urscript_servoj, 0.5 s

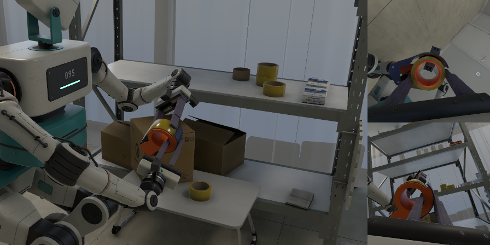R joints 70 13 -121 72 -125 -62 -138, 430 160 646, -2 94 35, 92 15 -36, 29. L joints 8 47 5 118 108 -84 89, 382 169 677, 11 -88 -46, 79 -20 57, 94. Torso joints 36. Camera 897 -1053 1199, -32 88 -35, 94 35 3
servoj([1.2173, 0.2196, -2.1050, 1.2620, -2.1754, -1.0895, -2.4153]) # right
rq_move(198) # right
servoj([0.1395, 0.8210, 0.0959, 2.0634, 1.8869, -1.4576, 1.5462]) # left
rq_move(68) # left
set_torso([0.036])

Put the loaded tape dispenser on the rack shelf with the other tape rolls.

servoj([1.2181, 0.2156, -2.0875, 1.2941, -2.1494, -1.0443, -2.4444]) # right
rq_move(217) # right
servoj([0.1332, 0.8356, 0.1271, 2.0309, 1.9361, -1.4897, 1.5157]) # left
rq_move(88) # left
